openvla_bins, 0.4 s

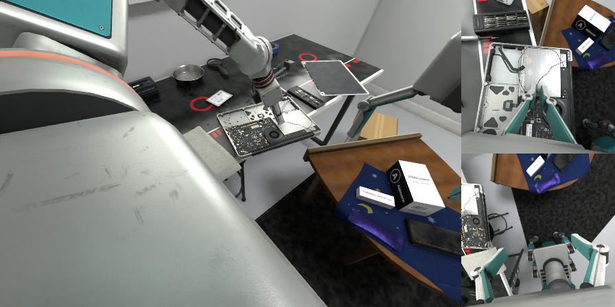R 270 13 314, 0 63 78, 61 62 -50, 144. L 175 -127 697, 44 48 76, 23 76 -61, 10. Camera 506, 0 -63 -78

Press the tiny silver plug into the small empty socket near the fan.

128 128 128 128 128 128 255 129 128 127 126 127 129 18
